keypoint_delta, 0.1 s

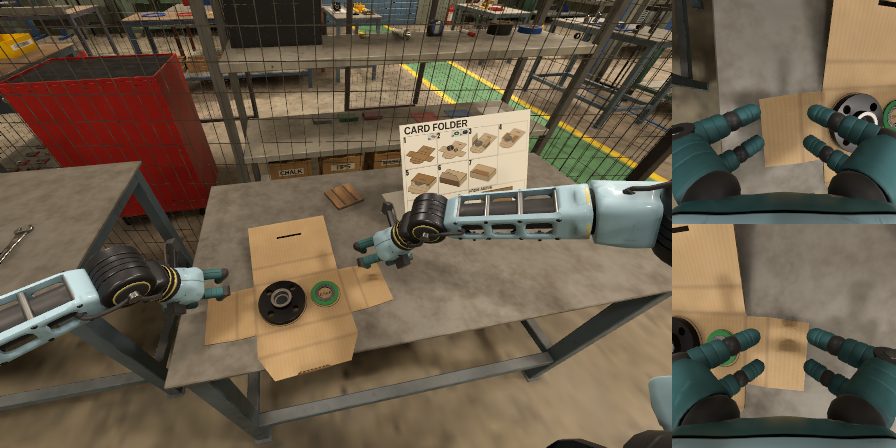R 93 521 411, -31 90 31, 93 22 31, 41, tips 19 -29 113, 19 28 113, -19 28 113, -19 -29 113. L -275 522 316, 13 90 42, 96 -22 17, 41, tips 19 29 113, 19 -29 113, -19 -28 113, -19 28 113. Base. Camera 584, 0 70 71, 100 0 0

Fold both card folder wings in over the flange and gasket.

R510526498508505491508503491t500500500i500501501m500500500r500499500 L492524492495507489503503490t500500500i500500500m500500500r500500500 B500500500
